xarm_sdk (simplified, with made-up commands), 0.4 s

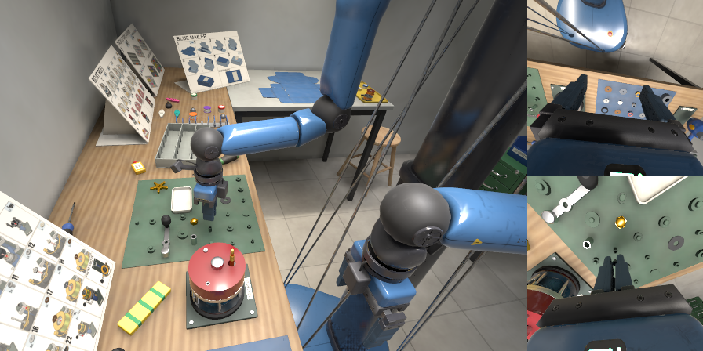R 386 -163 72, 0 0 -100, -35 -94 0, 9. L 159 202 192, 0 0 -100, 0 100 0, 94. Base. Camera 407 399 645, -22 -76 -61, -97 21 9
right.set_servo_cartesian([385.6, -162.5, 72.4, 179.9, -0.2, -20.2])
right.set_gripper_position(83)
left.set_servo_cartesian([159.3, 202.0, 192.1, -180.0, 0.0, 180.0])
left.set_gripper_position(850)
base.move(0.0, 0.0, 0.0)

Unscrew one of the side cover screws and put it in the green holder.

right.set_servo_cartesian([386.3, -163.6, 53.3, 179.9, -0.2, -20.1])
right.set_gripper_position(2)
left.set_servo_cartesian([159.2, 201.8, 192.2, -180.0, 0.0, 180.0])
base.move(-0.1, 0.0, 0.0)
